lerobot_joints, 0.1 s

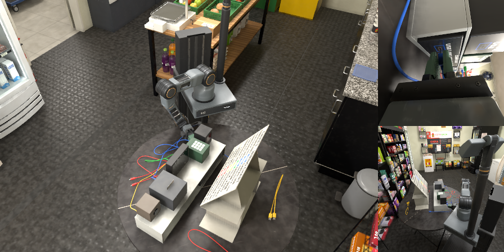R joints 68 74 130 104 90 -113, 322 -163 54, 98 16 -10, 10 2 100, 12. Torso joints 520. Base. Camera 1545 -642 1535, -66 24 -72, 33 94 1
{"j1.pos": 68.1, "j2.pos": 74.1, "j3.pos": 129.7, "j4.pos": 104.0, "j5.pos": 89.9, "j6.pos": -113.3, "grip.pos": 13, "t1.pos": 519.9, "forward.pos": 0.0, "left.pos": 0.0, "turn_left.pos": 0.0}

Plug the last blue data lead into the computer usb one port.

{"j1.pos": 68.1, "j2.pos": 75.3, "j3.pos": 129.2, "j4.pos": 103.9, "j5.pos": 91.6, "j6.pos": -113.6, "grip.pos": 0, "t1.pos": 519.4, "forward.pos": -0.1, "left.pos": 0.0, "turn_left.pos": 0.0}
